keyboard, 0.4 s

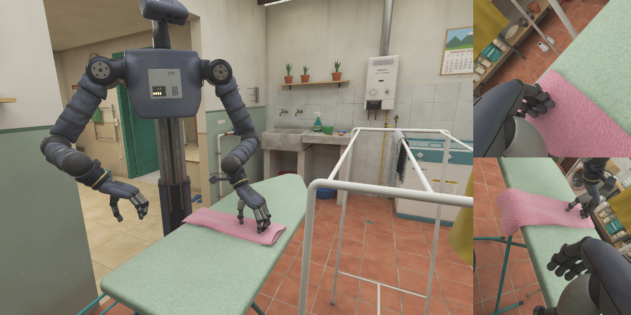R -349 351 726, 8 100 2, 96 -8 27, 50, tips 15 14 124, 21 80 126, 4 79 126, -12 80 122, -28 82 109. L 36 422 770, 0 100 0, -71 0 70, 70, tips 15 -4 124, 21 -89 125, 4 -89 125, -13 -90 122, -28 -91 109. Camera 1323, -1 23 97, 100 3 0

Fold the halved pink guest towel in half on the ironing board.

L> d17 s9 x1 index 1 0 1
